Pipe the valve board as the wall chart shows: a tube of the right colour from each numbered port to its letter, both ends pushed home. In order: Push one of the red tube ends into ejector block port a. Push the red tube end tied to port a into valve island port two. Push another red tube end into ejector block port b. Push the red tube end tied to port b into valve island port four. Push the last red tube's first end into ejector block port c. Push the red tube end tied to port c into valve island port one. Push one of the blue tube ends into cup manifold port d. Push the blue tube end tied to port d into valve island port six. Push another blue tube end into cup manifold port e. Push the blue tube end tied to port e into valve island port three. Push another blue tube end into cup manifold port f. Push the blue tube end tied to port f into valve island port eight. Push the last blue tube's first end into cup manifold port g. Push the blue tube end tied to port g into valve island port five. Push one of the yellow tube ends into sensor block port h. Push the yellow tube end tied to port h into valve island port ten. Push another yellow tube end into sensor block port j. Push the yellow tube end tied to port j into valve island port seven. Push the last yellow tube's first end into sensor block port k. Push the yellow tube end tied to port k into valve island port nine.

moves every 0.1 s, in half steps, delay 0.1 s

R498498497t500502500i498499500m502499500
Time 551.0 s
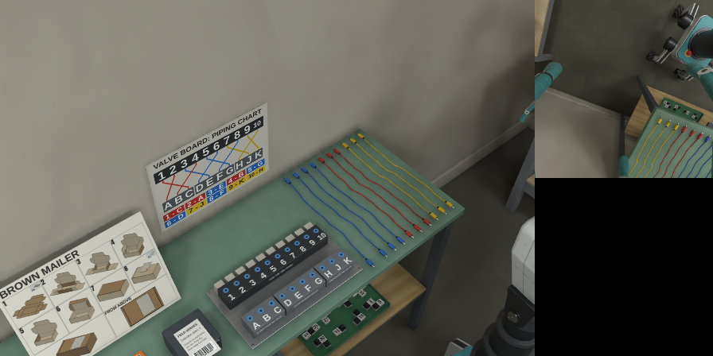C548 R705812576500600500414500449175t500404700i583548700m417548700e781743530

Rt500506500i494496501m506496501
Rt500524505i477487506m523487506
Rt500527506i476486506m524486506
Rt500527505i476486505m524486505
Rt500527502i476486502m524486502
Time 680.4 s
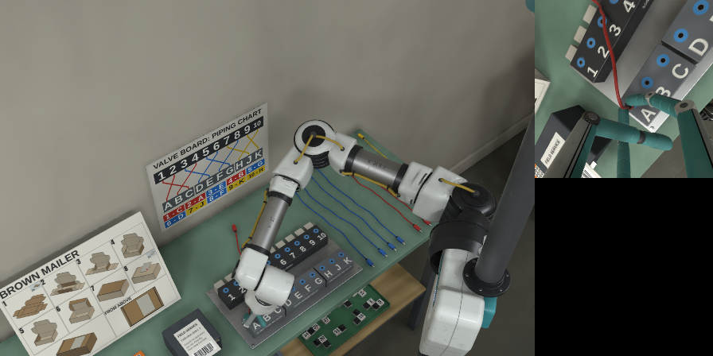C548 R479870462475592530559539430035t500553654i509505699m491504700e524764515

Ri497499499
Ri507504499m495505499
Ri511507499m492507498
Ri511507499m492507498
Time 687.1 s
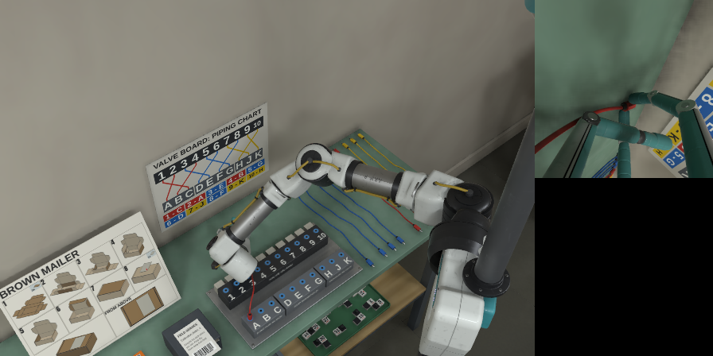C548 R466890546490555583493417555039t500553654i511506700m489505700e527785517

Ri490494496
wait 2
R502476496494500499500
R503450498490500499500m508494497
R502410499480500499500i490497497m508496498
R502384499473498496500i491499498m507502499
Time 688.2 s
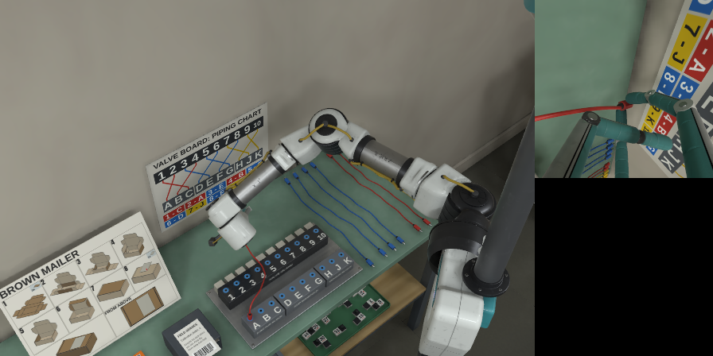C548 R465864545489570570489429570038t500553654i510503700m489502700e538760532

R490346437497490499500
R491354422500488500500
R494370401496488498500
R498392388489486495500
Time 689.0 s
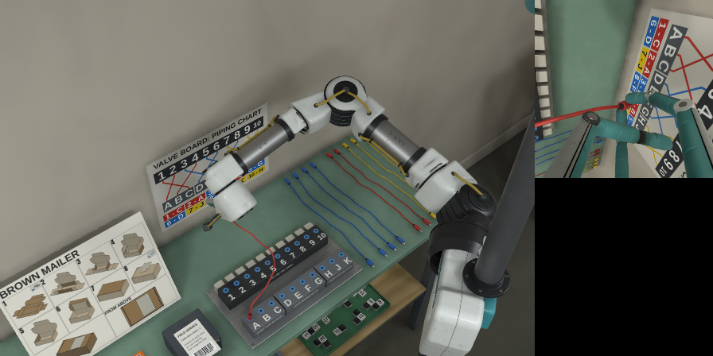C548 R463828517483582555476443578038t500553654i510503700m489503700e542743531

R503552462419498475500
R505560468419500475500
R507566474419500475500
R506572477419500475500
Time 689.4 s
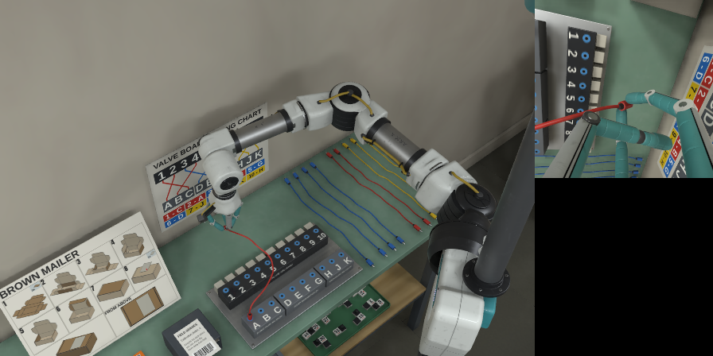C548 R464839506499600506468493595038t500553654i510503700m489503700e546759539

R506578484422502477500
R504582485430504477500
R506586479444504477500
R507588471460504479500
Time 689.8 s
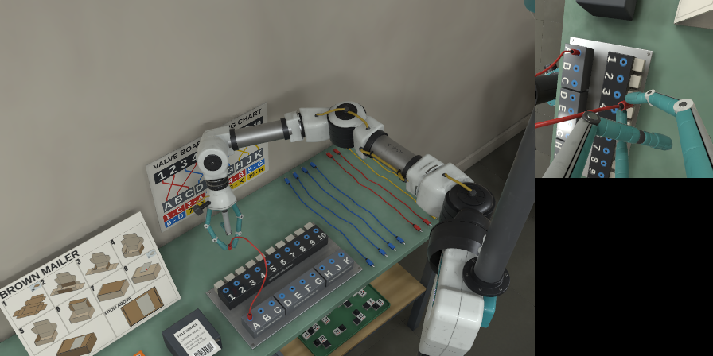C548 R466850501511594467471535589038t500553654i510503700m489503700e546773539

R511580462475502483500
R514568460486500490500
R515550461494500494500
R512536468
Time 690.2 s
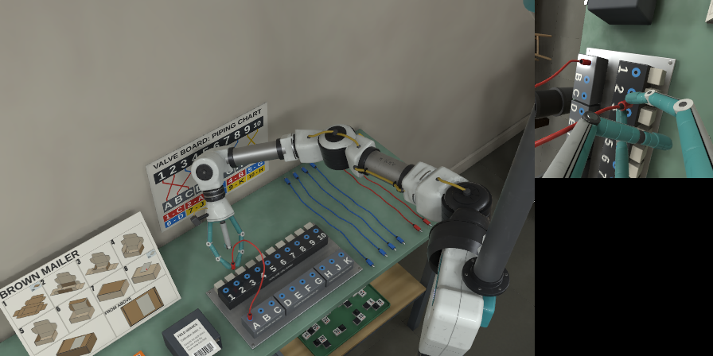C548 R468865494521583449477555580038t500553654i510503700m489503700e541788532

R507520478
R505510489500500500500
R502502496
hold
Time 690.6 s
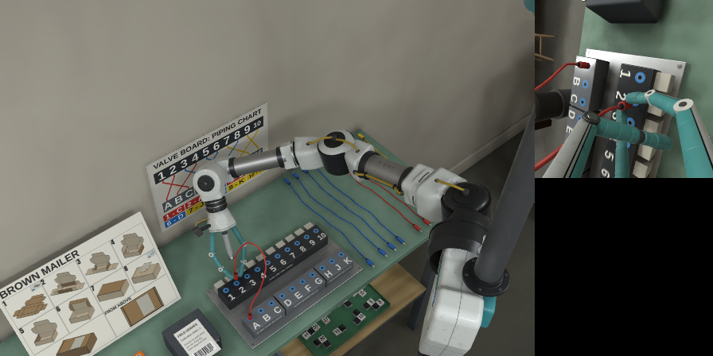C548 R469869491521583448478556580038t500553654i510503700m489503700e541789532

hold
hold
R503500493507500500500
R503506491512500499500e491486497
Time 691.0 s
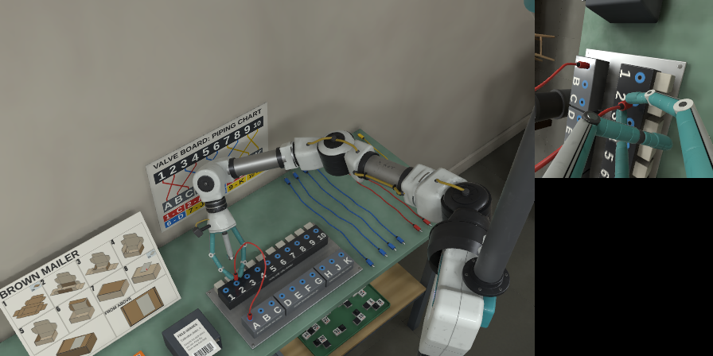C548 R469869491521583449478555580038t500553654i510503700m489503700e541789532

R502508489512500499500e489488495
R502510492
R501508497
R502508499502500499500
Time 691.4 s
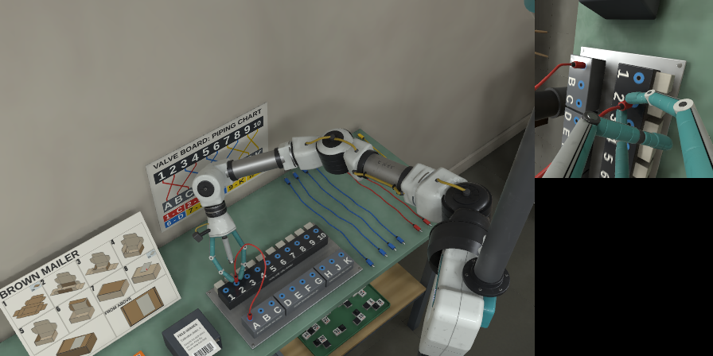C548 R469871490522586453478551583038t500553654i510503700m489503700e540787532

R502506499
R501504497
R501502497
hold
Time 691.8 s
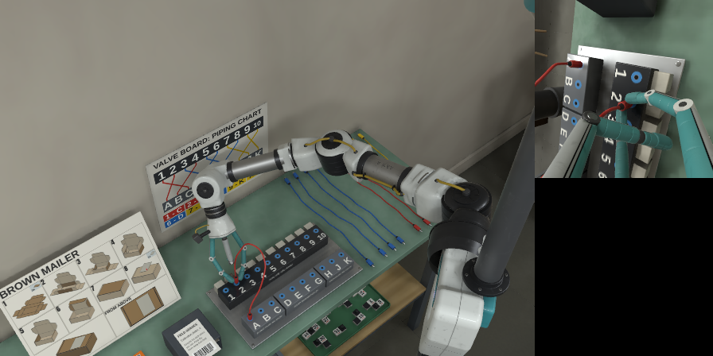C548 R469872490522586453478551583037t500553654i510503700m489503700e540788531

R502500496
hold
hold
hold
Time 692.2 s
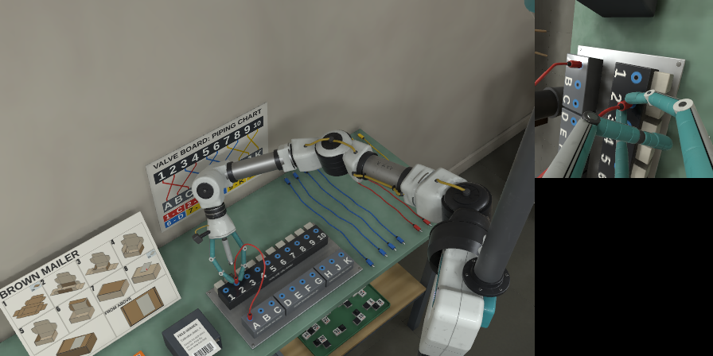C548 R469872490522586453478551583037t500553654i510503700m488503700e540788531

R502498496504500502500m508500498
R504498495507500503500i491497497m508498498
Rm508497498
R502502496504500502500i491497497
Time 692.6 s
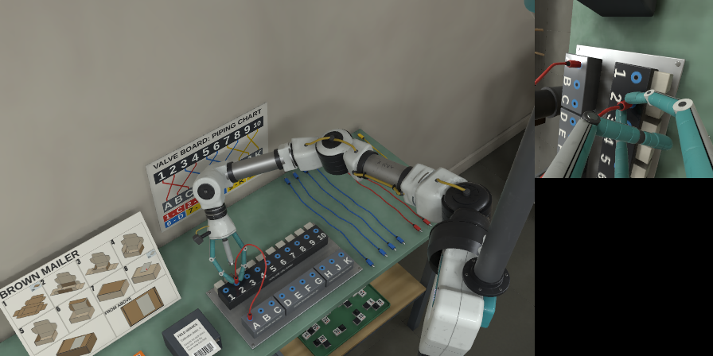C548 R469872490521587455477549584037t500553654i510502700m488502700e540788531

hold
Rm508498497
hold
hold
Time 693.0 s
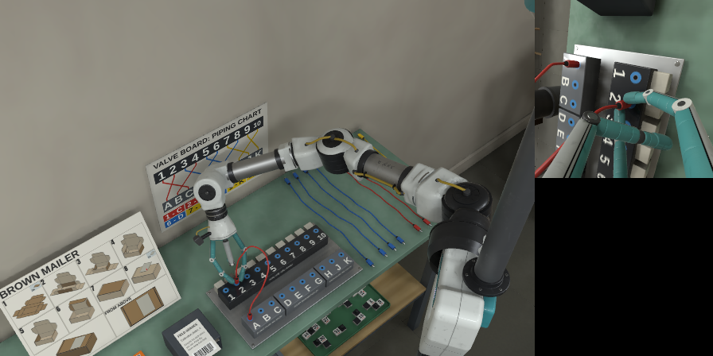C548 R469873490521587456477548585037t500553654i510501700m488500700e541787532

R500500500
R500502500
R500502500
hold
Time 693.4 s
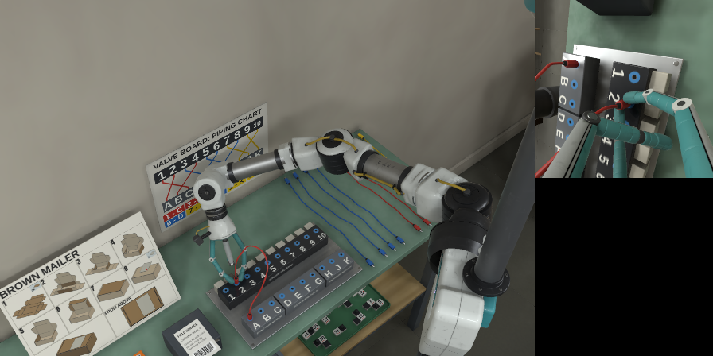C548 R469873490521587456477548585037t500553654i510500699m488499700e540787532

hold
hold
R502502499
R502504499
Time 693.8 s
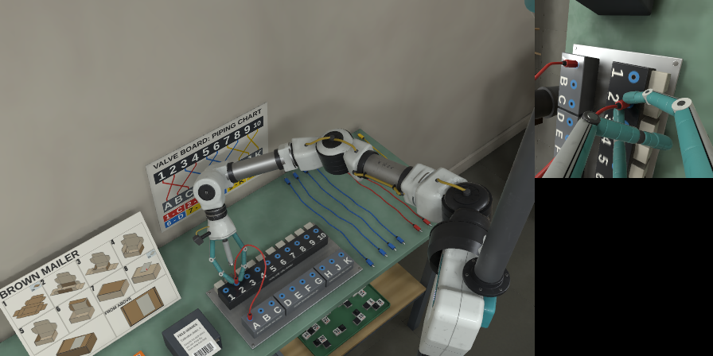C548 R469873490521587456477548585037t500553654i510500699m488499700e540788531

hold
hold
hold
R502504499498500501500
R502504499497500502500
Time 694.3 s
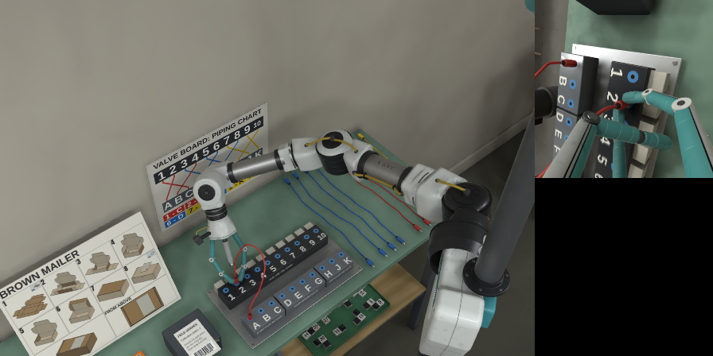C548 R469873490521587456477548585037t500553654i509499699m488498699e540788531

hold
R502502499
hold
hold
R502502496
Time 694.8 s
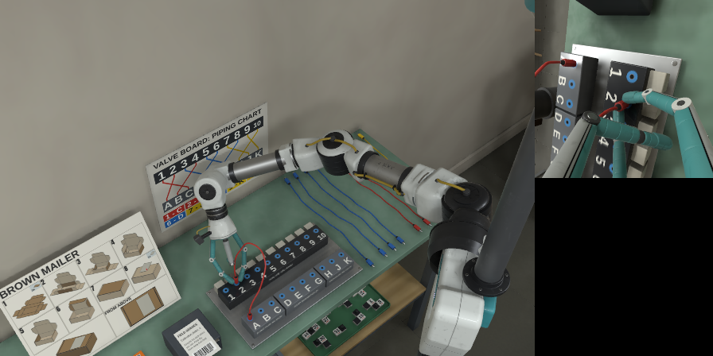C548 R469874491520587455477549584037t500553654i509499699m488499699e541789532

R502504496
hold
hold
R502502496
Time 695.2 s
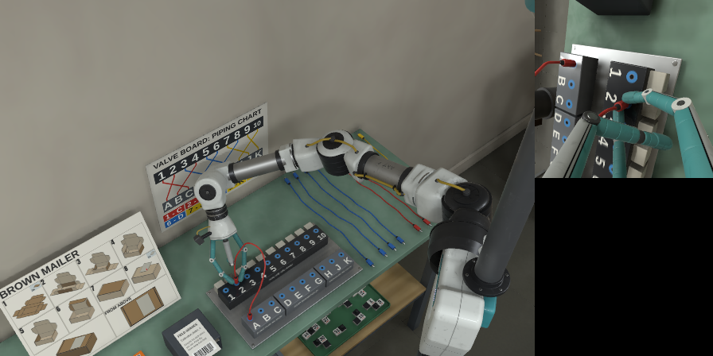C548 R469874491520587454477549584037t500553654i509499699m488498699e541789532

hold
hold
Ri508505500m491505500
Ri507504498m492505499
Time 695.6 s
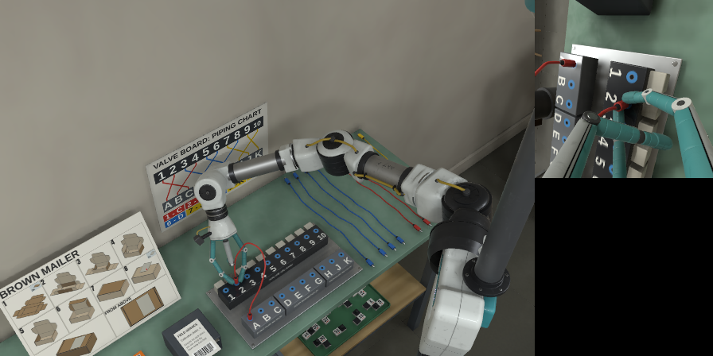C548 R469875491520587455477549584038t500553654i510500699m487499699e541789532

Ri507504498m492504498
Ri505504500m498504500
Ri501504502m502504501
Ri499504502m504504502
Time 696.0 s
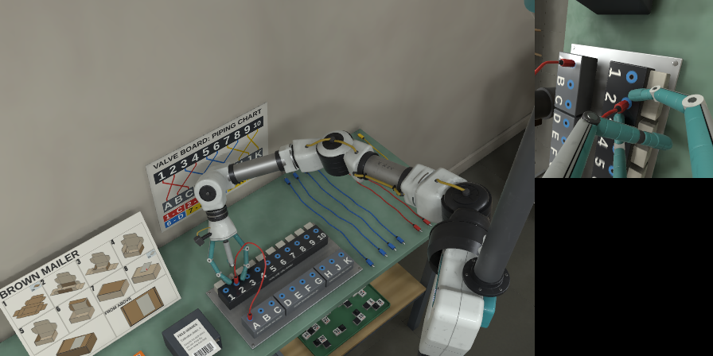C548 R469875490520587455477549584048t500553654i518505698m480505698e541789532

Ri497503502
Ri496506502m502501500
Ri496507502
Ri497509502
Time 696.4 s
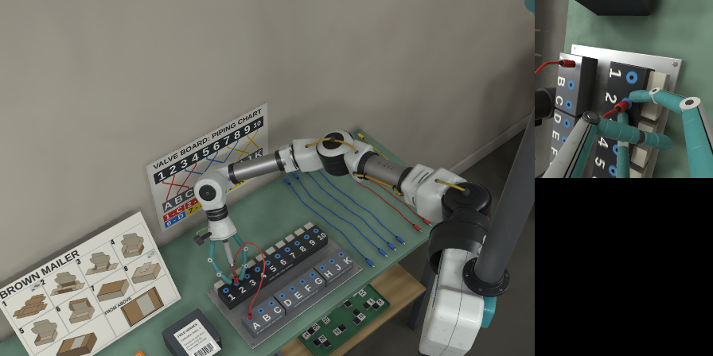C548 R469875490520587454476549584045t500553654i514507700m484508700e541789532

Ri499509501
Ri502510501
Ri505509500
Ri508508500
R503496498501500502500i511507500
R505486497506500506500i512505502
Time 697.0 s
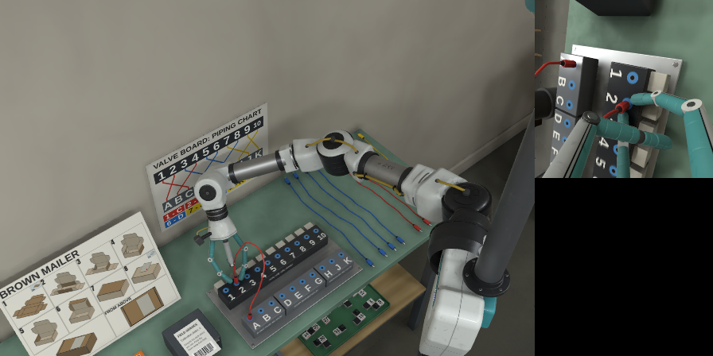C548 R469874490520587454476549584046t500553654i513510698m484508699e541789532

R506476494508500509500i512502503
R507470493512500511500i506497504
R506468491511500512500i496494501
R507470493509500511500i491496499
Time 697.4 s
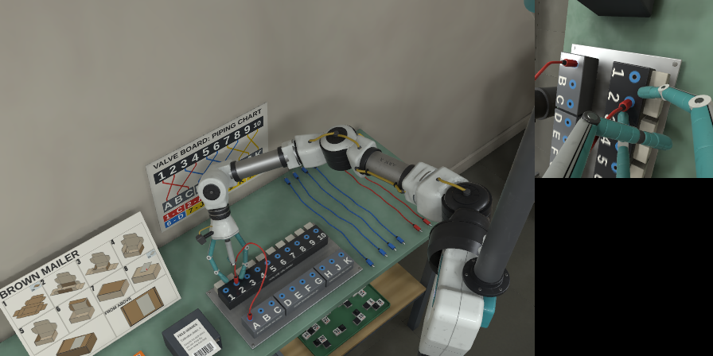C548 R469871490515590459474544586053t500553654i526511702m484508699e544785536

R506476494507500507500i491498498
hold
Ri497500499
Rm501501500
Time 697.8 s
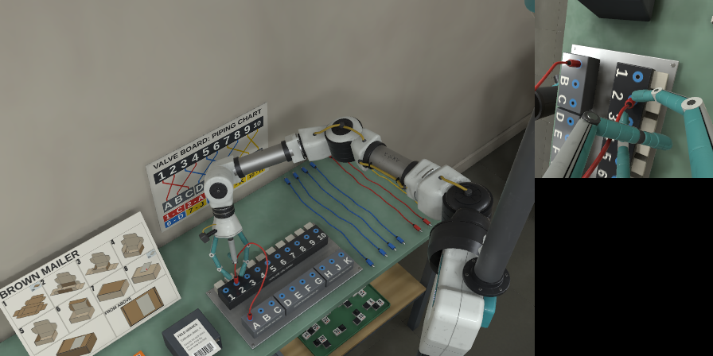C548 R470868490512592462472539588047t500553654i516508700m484508699e546782538

hold
hold
Ri492496500m508495500
hold
Rm506496500
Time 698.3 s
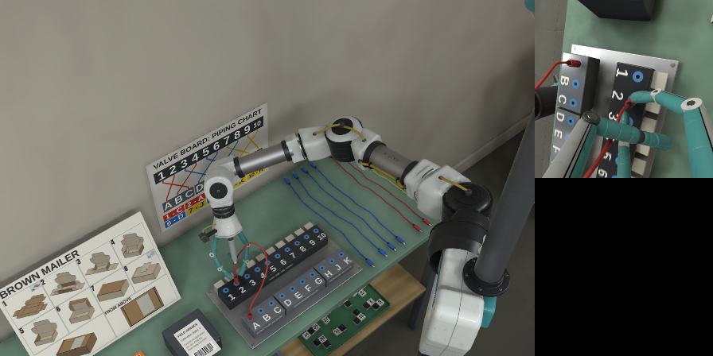C548 R470868490512592462472539588040t500553654i511507700m489507700e546782538

hold
Ri498498500m502500500
Ri496498500m503499500
Ri495497499m504499499
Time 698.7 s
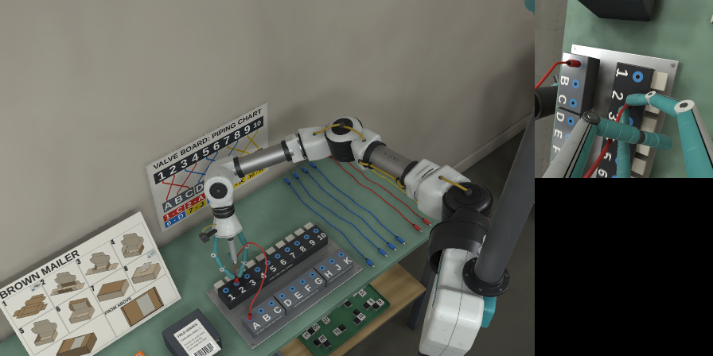C548 R470868490512592462472539588036t500553654i509505700m491504700e546782538

Ri494497498m505499498
R501498497i493498497m506500498
Ri492499496m507501497
hold
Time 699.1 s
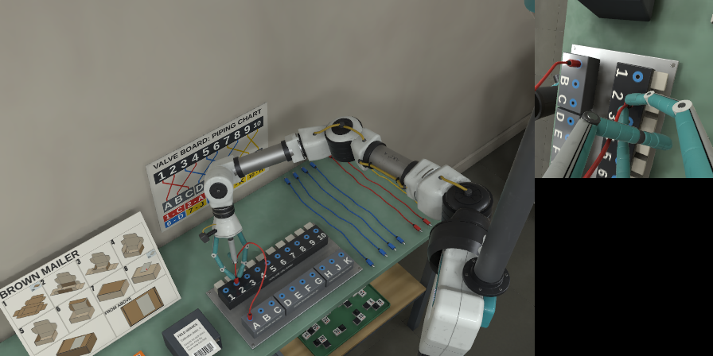C548 R470868490512592462472539588035t500553654i508504700m492504700e546782538

hold
hold
R501502497
R501506494
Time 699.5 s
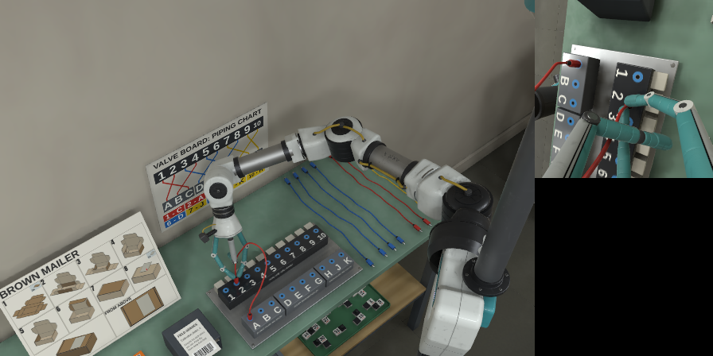C548 R469868490512592462472539588034t500553654i507504699m492504699e546782538

R501508494
R502510492i501501502m500501502
R501510494i502503503
R502512496i503506504m501504504
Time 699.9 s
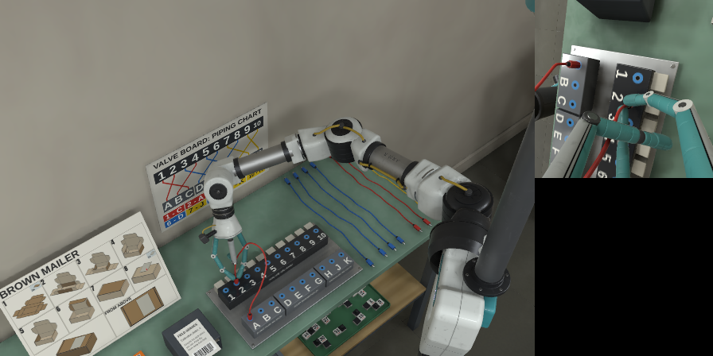C548 R469869489512592462472539588034t500553654i509503700m493501698e546783537

R502512499i500506502m500508504
R502512499i497505500m499513505
R502516499i494503497m496518504
R502518499
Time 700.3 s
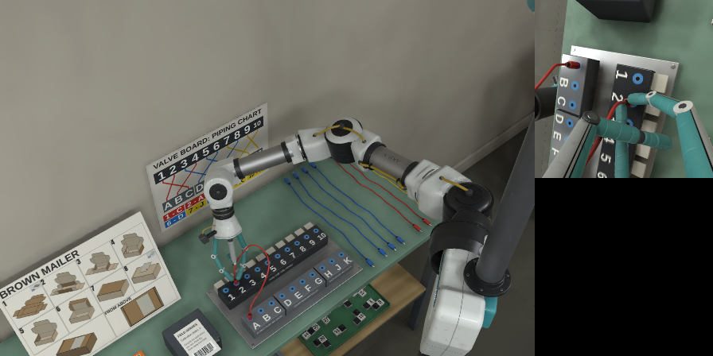C548 R469869489511592462472540588034t500553654i509508701m494499699e545783537

R503520501
R503522501
hold
hold
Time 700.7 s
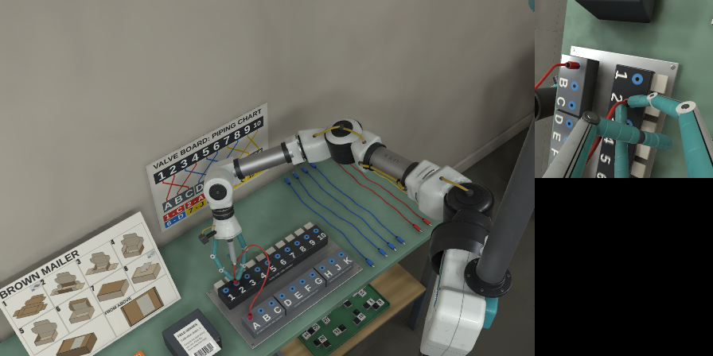C548 R469869489511592462472540587034t500553654i508508700m494499698e545783537

Ri499494500m497510502
Ri498490500m495516503
Ri498489500m494522504
Ri497490500m491526506
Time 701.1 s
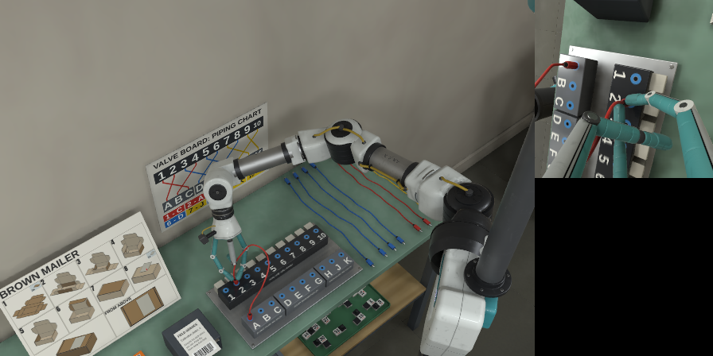C548 R469870489511592462472540588034t500553654i509502700m493497697e545784537

R505512497i494497498m491526506
R503506498i493506498m492526506
R503502498503500501500i499509500m495523505
Ri503507501m499519504
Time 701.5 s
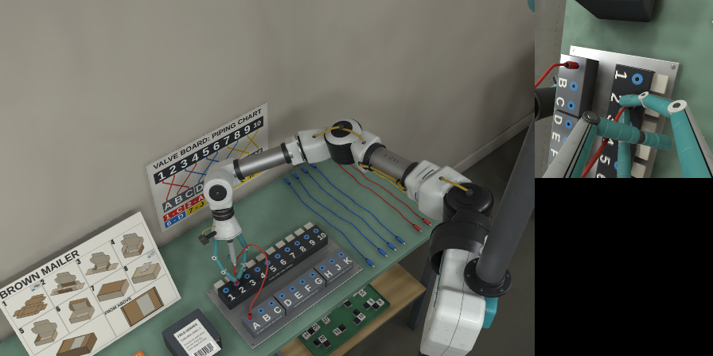C548 R469870489512592462472540587032t500553654i503499698m491506698e545784537

Ri504504501m502514504
Rm503508504
Ri502501500m503503503
Rm502500503
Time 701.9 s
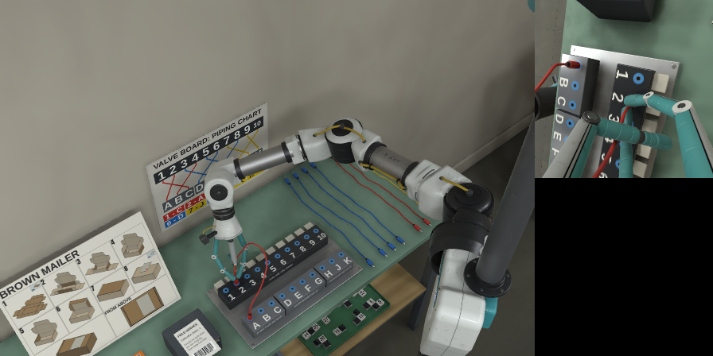C548 R469869489511592463472539588035t500553654i507503699m494508700e546783537

Ri510507500m493507502
Rm487512501
Rm491512500
Rm491515500
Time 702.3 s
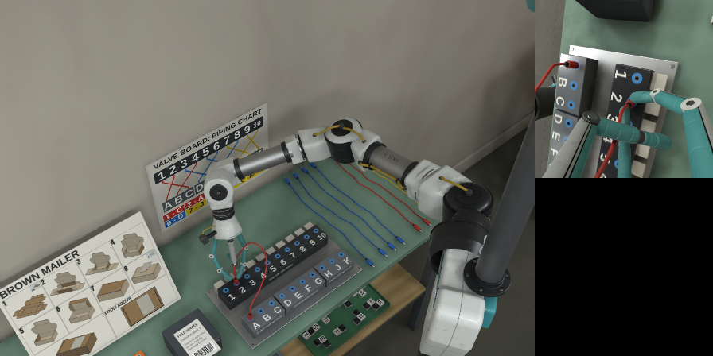C548 R469869489511592463472539588043t500553654i516509699m490508699e546783537

Rm493506500
Rm497496500
Rm500492500
Rm502493499
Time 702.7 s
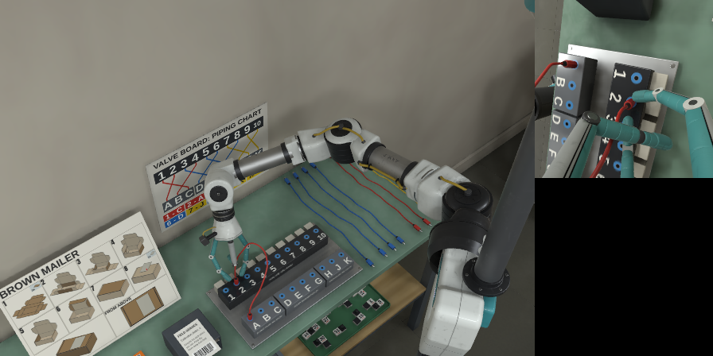C548 R469870489511592463472539588051t500553654i517510700m481514700e546783537

Rm501496499
hold
Rm500499500
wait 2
R496480512503500501500
R493458529508500502500
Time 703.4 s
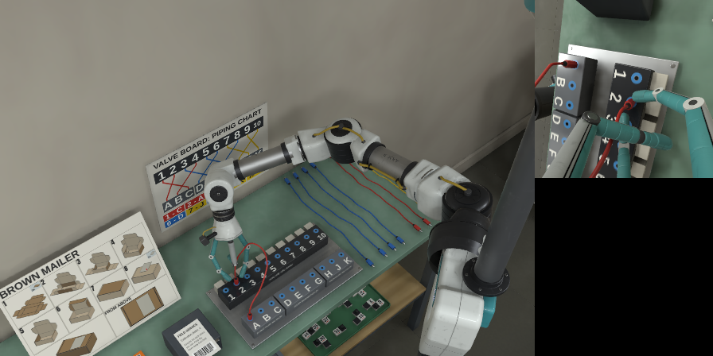C548 R469870489511592463472539588049t500553654i517510700m483510700e546783537

R489428548512500504500
R495412558514502503500
R532418563506508494500
R575438558496516483500
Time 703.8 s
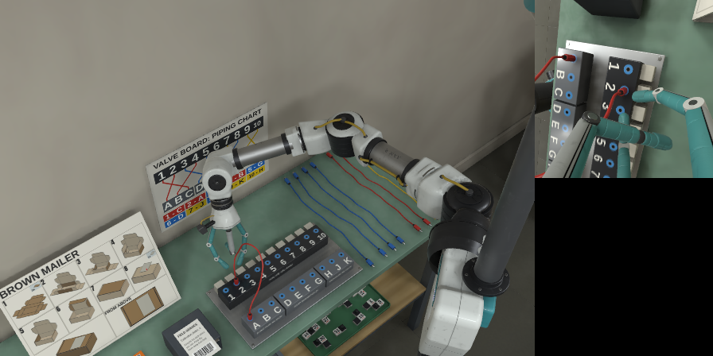C548 R468861496510594468472534590049t500553654i517510700m483510700e547777539

R619464549500532471500e579478553
R641484539511548462500e582476551
R648494531521558452500
R641502529526562449500
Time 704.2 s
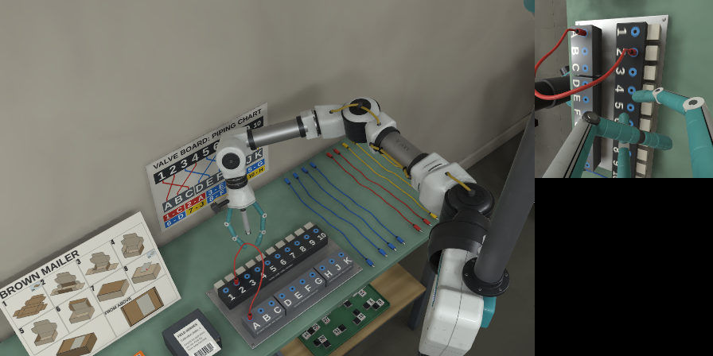C548 R487854507518593468496533594049t500553654i517510700m483510700e562771549

R632504530528564448500
R626506531530564447500
R622508532530564447500
R618508532527564446500
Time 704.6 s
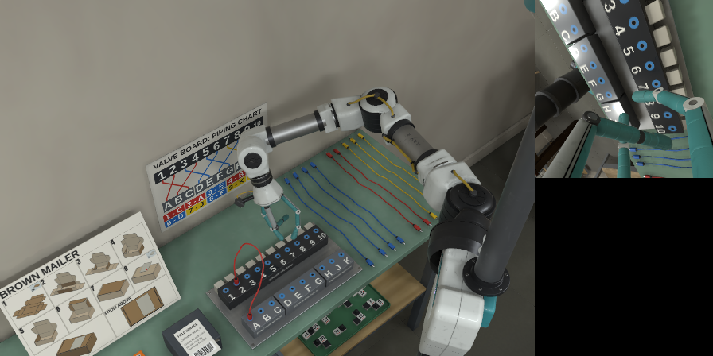C548 R511854513535590473539513591049t500553654i517510700m483510700e572770554

R614510535527564446500e546502515
R613510536528564448500e543502515
R611512537528564448500
R611512537528564448500
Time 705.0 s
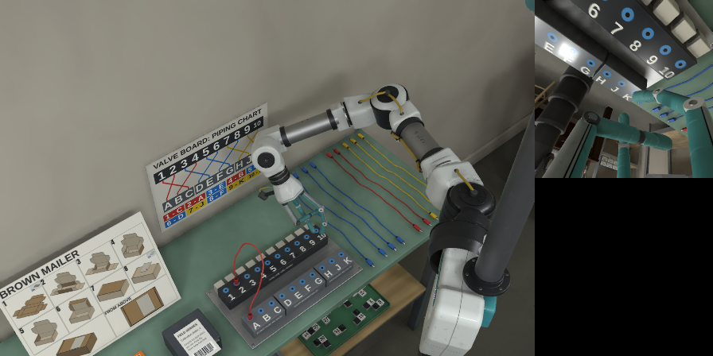C548 R531856519550581470570482570049t500553654i517510700m483510700e580770556

R610512540528564448500
R612514543528564448500
R615516544528564448500
R618520544528562448500
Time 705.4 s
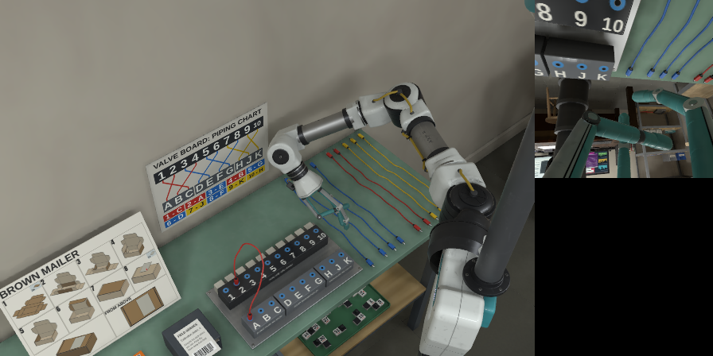C548 R548857524559571462580455540049t500553654i517510700m483510700e588772558

R622522546529562450500
R626524549528562448500
R634528553529564450500e583508502
R639534554527562451500e583506498
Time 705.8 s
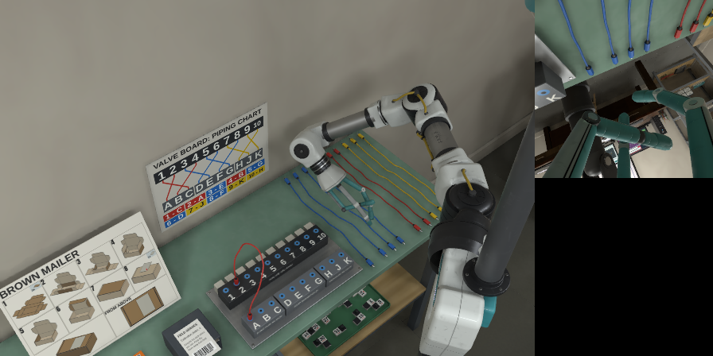C548 R571861533562558448567426497049t500553654i517510700m483510700e606774560

R639540554525554455500
R634546553521546462500
R617552547516532473500
R599556540511522483500
